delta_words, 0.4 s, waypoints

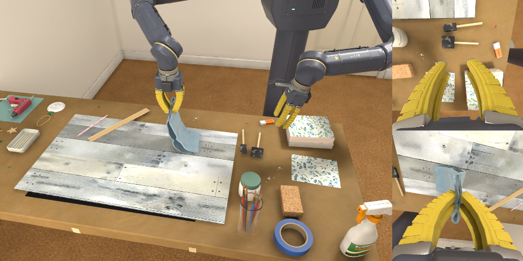R -101 681 923, 0 100 0, -99 0 12, 3. L 308 719 898, -26 97 3, 10 0 99, 42. Camera 1607, -1 65 76, 100 1 0

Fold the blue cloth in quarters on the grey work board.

R left 34 up 15 away 4 tipaway 0 close 3 L right 0 tipaway 0 close 1
